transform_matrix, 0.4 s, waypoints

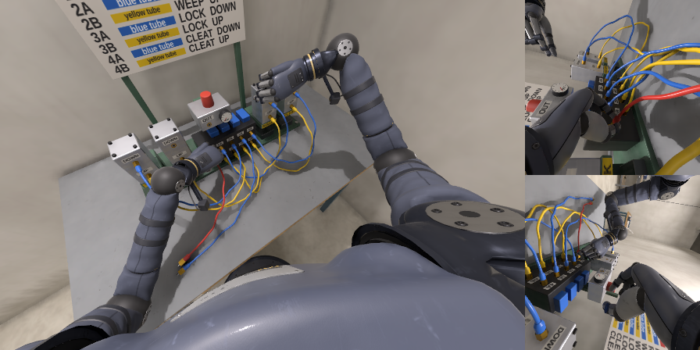R 564 -159 289, 68 53 -50, -61 79 0, 12, tips 15 28 124, 15 66 125, 7 44 75, -10 40 66, -21 39 60. L 523 30 95, 61 0 -79, -32 92 -24, 1, tips 15 -36 124, 16 -59 125, 7 -45 62, -10 -43 56, -22 -42 51. Base. Camera 115 -21 600, 50 -16 -85, -30 -95 0
right matrix: -0.397 -0.611 0.685 0.564 -0.307 0.792 0.529 -0.159 -0.865 0.000 -0.502 0.289; gripper: 0.012; thumb: 0.015 0.028 0.124; index: 0.015 0.066 0.125; middle: 0.007 0.044 0.075; ring: -0.010 0.040 0.066; little: -0.021 0.039 0.060
left matrix: -0.729 -0.317 0.607 0.523 -0.398 0.918 0.002 0.030 -0.558 -0.240 -0.795 0.095; gripper: 0.001; thumb: 0.015 -0.036 0.124; index: 0.016 -0.059 0.125; middle: 0.007 -0.045 0.062; ring: -0.010 -0.043 0.056; little: -0.022 -0.042 0.051
base: 0.000 0.000 0.000

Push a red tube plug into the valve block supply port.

right gripper: 0.011
left matrix: -0.728 -0.317 0.608 0.531 -0.398 0.917 0.002 0.032 -0.558 -0.240 -0.794 0.095; gripper: 0.000; thumb: 0.016 -0.048 0.120; index: 0.018 -0.048 0.121; middle: 0.006 -0.045 0.062; ring: -0.010 -0.043 0.055; little: -0.021 -0.042 0.051
